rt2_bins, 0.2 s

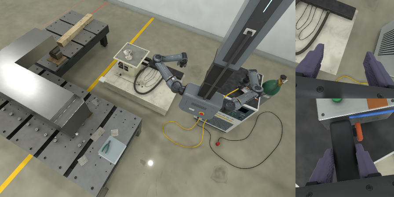R 616 -451 443, 11 -6 -99, -47 -88 0, 42. L 529 302 539, 54 6 -84, 12 -99 0, 76. Base. Camera -913 204 1944, 50 16 -85, 40 -91 6

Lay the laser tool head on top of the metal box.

0 129 127 129 128 128 128 168 128 128 128 128 128 128 50 128 128 128
